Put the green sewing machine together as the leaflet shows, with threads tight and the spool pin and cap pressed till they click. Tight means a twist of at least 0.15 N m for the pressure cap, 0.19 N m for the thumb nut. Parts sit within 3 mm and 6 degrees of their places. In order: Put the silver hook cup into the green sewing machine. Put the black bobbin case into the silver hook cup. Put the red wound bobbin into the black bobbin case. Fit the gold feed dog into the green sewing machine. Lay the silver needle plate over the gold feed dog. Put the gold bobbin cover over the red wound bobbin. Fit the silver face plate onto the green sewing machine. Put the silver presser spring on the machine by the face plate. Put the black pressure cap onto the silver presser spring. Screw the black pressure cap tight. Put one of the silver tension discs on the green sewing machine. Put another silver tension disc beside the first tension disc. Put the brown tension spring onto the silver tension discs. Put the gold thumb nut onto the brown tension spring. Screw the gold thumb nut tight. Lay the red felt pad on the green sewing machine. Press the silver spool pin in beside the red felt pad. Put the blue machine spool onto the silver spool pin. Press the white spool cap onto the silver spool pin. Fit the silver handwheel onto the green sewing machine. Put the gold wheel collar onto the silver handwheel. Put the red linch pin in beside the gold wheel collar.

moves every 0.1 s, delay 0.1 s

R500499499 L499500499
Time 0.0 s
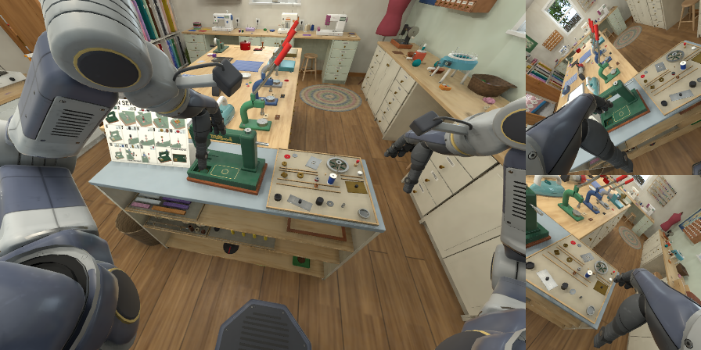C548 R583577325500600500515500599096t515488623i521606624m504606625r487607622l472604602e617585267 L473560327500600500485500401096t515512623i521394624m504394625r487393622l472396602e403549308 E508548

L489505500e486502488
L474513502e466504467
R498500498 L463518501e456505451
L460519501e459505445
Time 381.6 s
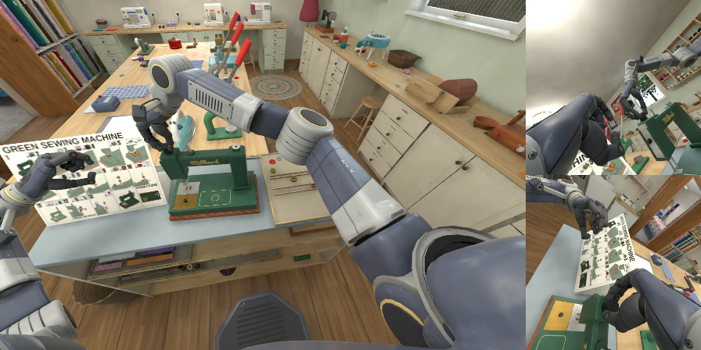C549 R426588354500600500404500530018t515526624i523556625m506561625r490540558l479540552e523555324 L388588332568541561471591471012t517472606i517434608m506457574r490460566l479461559e395612245 E489550

R501498501501518500500r500501498l500501499
R501498501501518500500
R502498501500518500500
R502498501500518500500r499502499l500501499e495490497
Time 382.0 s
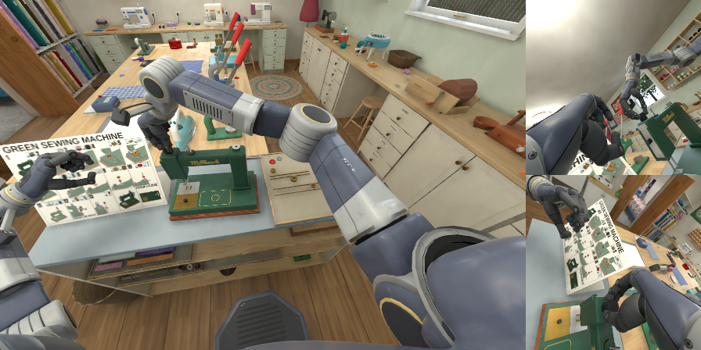C549 R426588354500600500416500554018t515526624i523556625m506561625r490541556l479541551e523553323 L388588332568541561471591471012t517472606i517434608m506457574r490460566l479461559e395612245 E489550

R502498501500518500500
R502497501500518500500
R502498501501518500500
R502498501501518500500
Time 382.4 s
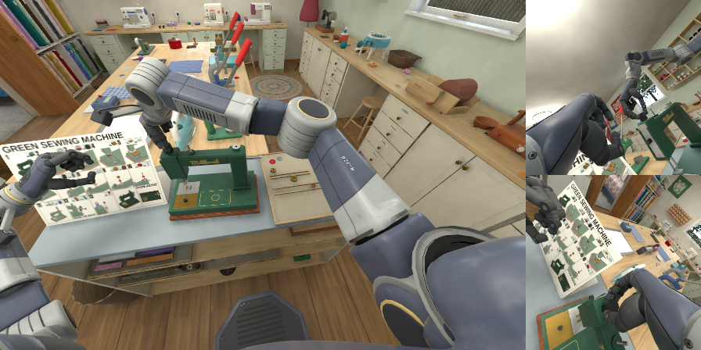C549 R426588355500600499434500575018t515526624i523556625m506561625r490543556l478542551e521550322 L388588332568541561471591471012t517472606i517434608m506457574r490460566l479461559e396612245 E489550

R502498501500518499500
R502498501500518499500
R502498500500518500500
R502498500500518500500e484493490
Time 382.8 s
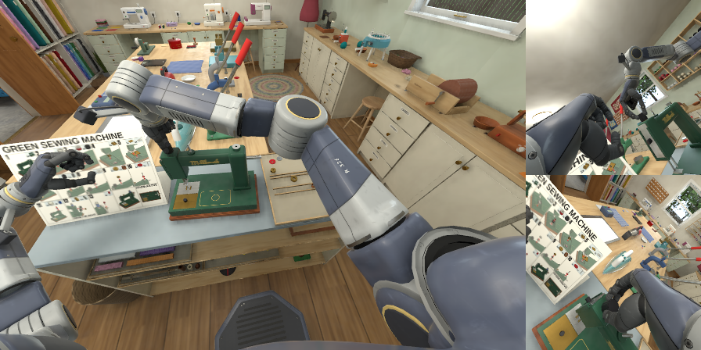C549 R426588355500600500457500590018t515526624i523556625m506561625r490543556l478542551e515548319 L388588332568541561471591471012t517472606i517434608m506457574r490460566l479461559e396612245 E489550

R502498500500518500500
R502498500501518500500
R502498500501518500500
R502499500500518500500
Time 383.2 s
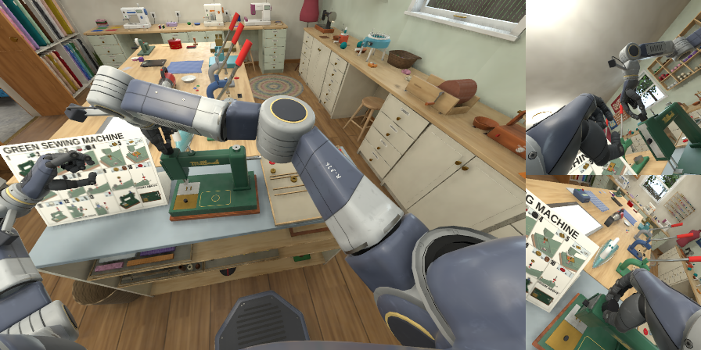C549 R426588355500600500483500599017t515526624i523556625m506561625r490543556l478542551e508547314 L388588332568541561471591471012t517472606i517434608m506457574r490460566l479461559e396613245 E489550

R502499501500518500500
R502498501500517499500
R502498500500513499500
R502498500500509500500
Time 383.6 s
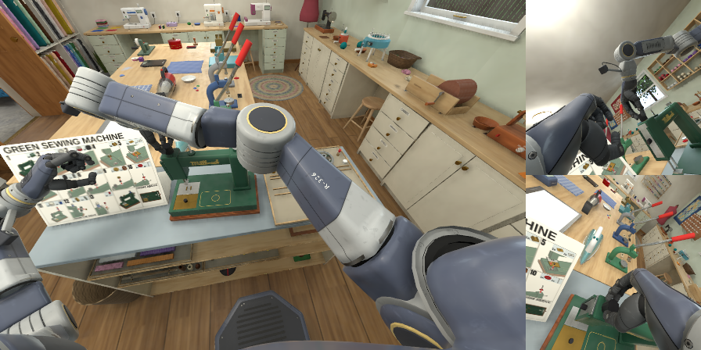C549 R426588356500600500509500600017t514526624i523555625m506561625r490543556l478542551e499547307 L388588332568541561471591471012t517472606i517434608m506457574r490460566l479461559e396613245 E489550

R503498500500505500500
hold
hold
R502498499t503521494i499492497m500490496
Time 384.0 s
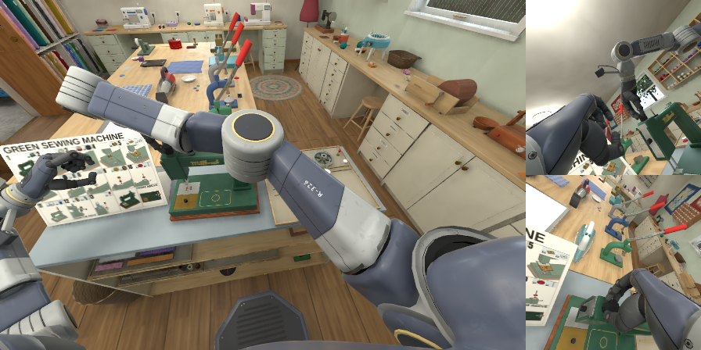C549 R426588356500600500516500599017t514526624i523555625m506561625r490543556l478542551e497547305 L388588332568541561471591471012t517472606i517434608m506457574r490460566l479461559e396613245 E489550

Rt501506499i500498499m500497499
Rt500499500i500501500m500501500
Rt500498500i499502500m500502500
Rt500498500i500504500m500504500
Rt500497500i500506500m500504500
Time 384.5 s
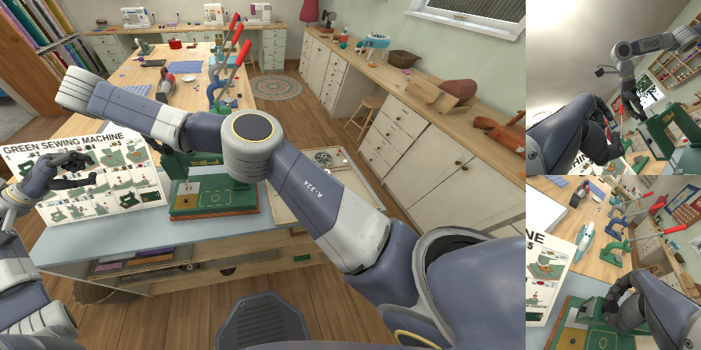C549 R426588356500600500516500599022t513522625i523557625m506563625r490543556l478542551e497547305 L388588332568541561471591471012t517472606i517434608m506457574r490460566l479461559e396613245 E489550

Rt501494499i500514500m500508500r500499502l500499501
Rt501497500r500498506l500498505
Rt501501500r500499504l500498504
Rr500499507l501499506
